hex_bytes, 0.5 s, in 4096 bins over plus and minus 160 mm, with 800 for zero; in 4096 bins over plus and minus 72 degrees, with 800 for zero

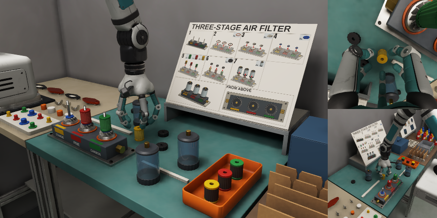R -88 327 821, 0 100 0, -42 0 91, 57, tips 0 -36 146, 35 -11 147, 22 29 147, -21 29 146, -34 -11 147. Base. Camera 391, -1 33 94, 100 3 0

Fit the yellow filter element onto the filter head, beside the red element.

7FB7FC923800800800DE58008E680572E84A80379A76880287C7508078AE83C802800800800
